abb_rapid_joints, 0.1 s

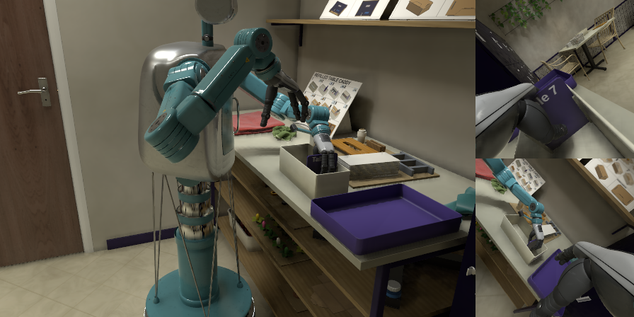R joints 22 73 24 135 101 -94 7, 338 -314 1123, 0 0 -100, 77 64 -1, 96, tips 15 -12 123, 21 106 124, 4 106 125. L joints 57 16 -67 91 62 -51 -3, 462 -88 882, -4 -24 -97, -40 89 -20, 19, tips 16 -29 124, 21 -64 125, 4 -63 125. Torso joints 304. Base. Camera 379 -1302 1375, -15 93 -34, 99 16 0
T_ROB_R: MoveAbsJ [22.1,72.5,24.5,134.6,101.4,-93.5,7.1], vmax, fine, tool0;
T_ROB_R: g_MoveTo 96.0;
T_ROB_R: Set_thumb [15.0,-12.0,123.1];
T_ROB_R: Set_index [21.2,105.7,124.2];
T_ROB_R: Set_middle [4.1,106.2,125.3];
T_ROB_L: MoveAbsJ [57.5,15.8,-66.6,91.3,61.5,-50.7,-2.6], vmax, fine, tool0;
T_ROB_L: g_MoveTo 19.2;
T_ROB_L: Set_thumb [16.1,-29.1,124.3];
T_ROB_L: Set_index [21.0,-63.5,125.4];
T_ROB_L: Set_middle [3.9,-63.2,125.2];
Set_torso [304.4];
Set_base [0.0,0.0,0.0];

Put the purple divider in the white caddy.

T_ROB_R: MoveAbsJ [22.1,72.6,24.4,134.6,101.4,-93.5,7.1], vmax, fine, tool0;
T_ROB_R: Set_thumb [15.0,-11.9,123.1];
T_ROB_R: Set_index [21.2,105.6,124.3];
T_ROB_R: Set_middle [4.0,106.1,125.3];
T_ROB_L: MoveAbsJ [57.4,15.8,-66.6,91.0,61.7,-50.6,-2.7], vmax, fine, tool0;
T_ROB_L: g_MoveTo 22.2;
T_ROB_L: Set_thumb [15.3,-28.3,124.4];
T_ROB_L: Set_index [21.0,-64.9,125.3];
T_ROB_L: Set_middle [3.9,-65.5,125.2];
Set_base [0.2,-0.1,0.0];
